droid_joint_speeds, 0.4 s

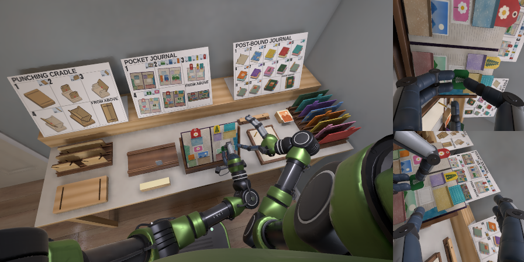R joints 44 -6 113 48 -114 -52, 462 -295 1035, 75 63 -19, 41 -24 88, 126, tips 0 -74 146, 12 73 147, -12 73 147. L joints -75 14 66 -107 -81 -78, 433 -208 971, 90 6 -43, 43 2 90, 15, tips 0 16 129, 12 -15 131, -12 -15 130. Torso joints 712. Base. Camera 100 -14 1704, 52 -9 -85, -18 -98 0

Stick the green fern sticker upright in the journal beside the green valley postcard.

[-0.02, -0.01, 0.01, 0.00, 0.01, 0.01, 0.00, 0.000, 0.000, 0.000, 0.000, 0.000, 0.000, 0.000, 0.000, 0.000, 0.01, 0.01, -0.01, 0.00, 0.00, 0.01, 0.89, 0.000, 0.000, 0.000, 0.000, 0.000, 0.000, 0.000, 0.000, 0.000, 0.000, 0.000, 0.000, 0.000]
